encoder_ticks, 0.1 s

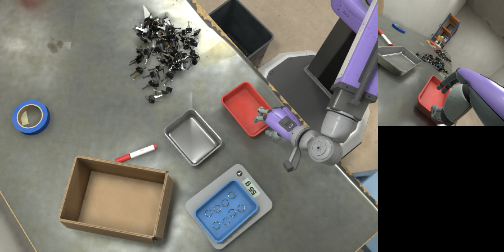R joints -27 69 32 -49 -97 122, 498 51 84, 3 -32 -95, 3 -94 33, 36, tips 15 22 122, 24 73 123, 6 73 123, -9 32 78, -18 32 70. Torso joints 703. Camera 913 213 1196, -20 -25 -95, -80 60 1
1736,2831,32,1486,947,3440,36,15,22,122,24,73,123,6,73,123,-9,32,78,-18,32,70,703

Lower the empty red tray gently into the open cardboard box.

1730,2818,31,1507,922,3468,36,15,22,122,24,74,123,6,74,122,-9,31,78,-17,32,71,703
